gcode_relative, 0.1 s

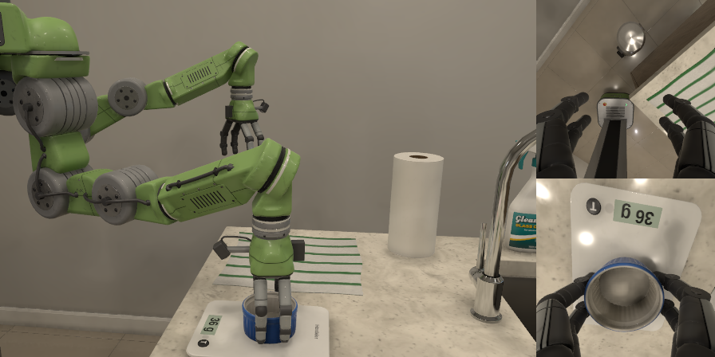R 272 -625 38, 1 0 -100, 57 82 0, 74, tips 19 -46 147, 18 44 147, -18 42 147, -18 -45 147. L 576 -113 194, 0 0 -100, 0 -100 0, 104, tips 18 60 147, 18 -60 147, -18 -60 147, -18 60 147. Camera -165 -1172 456, 60 76 -25, 79 -62 0

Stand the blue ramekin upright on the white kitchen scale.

T1 G91 G1 X0.0 Y0.0 Z0.0 A0.0 B0.0 C0.0 S59.1
T2 G91 G1 X-0.2 Y0.3 Z0.1 A0.0 B0.0 C0.0 S89.5
T2 M100 (thumb) 0.0 -1.4 0.0
T2 M100 (index) 0.0 2.5 0.0
T2 M100 (middle) 0.0 2.5 0.0
T2 M100 (ring) 0.0 -2.5 0.0
